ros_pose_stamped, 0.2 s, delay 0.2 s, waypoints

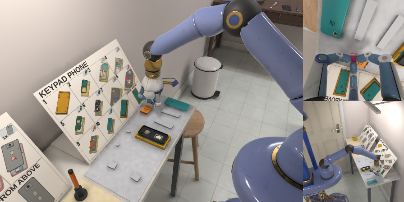R 608 -119 836, 0 0 -100, 15 99 0, 12, tips 0 -16 133, 14 9 133, -9 5 131. Base. Camera 264 512 1467, 37 -66 -65, -88 -48 -1
pose: {position: {x: 0.6081, y: -0.1189, z: 0.8360}, orientation: {x: 0.076, y: 0.997, z: 0.001, w: 0.002}}
gripper: {position: 0.0123}
thumb: {thumb_x: 0.0000, thumb_y: -0.0159, thumb_z: 0.1328}
index: {index_x: 0.0136, index_y: 0.0089, index_z: 0.1326}
middle: {middle_x: -0.0089, middle_y: 0.0052, middle_z: 0.1306}
base: {forward: 0.0000, left: 0.0000, turn_left: 0.000}

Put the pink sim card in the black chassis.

pose: {position: {x: 0.5992, y: -0.1058, z: 0.8407}, orientation: {x: 0.090, y: 0.996, z: 0.001, w: -0.002}}
gripper: {position: 0.0000}
thumb: {thumb_x: 0.0000, thumb_y: -0.0131, thumb_z: 0.1313}
index: {index_x: 0.0110, index_y: 0.0044, index_z: 0.1303}
middle: {middle_x: -0.0087, middle_y: 0.0051, middle_z: 0.1304}
base: {forward: 0.0000, left: 0.0002, turn_left: 0.000}
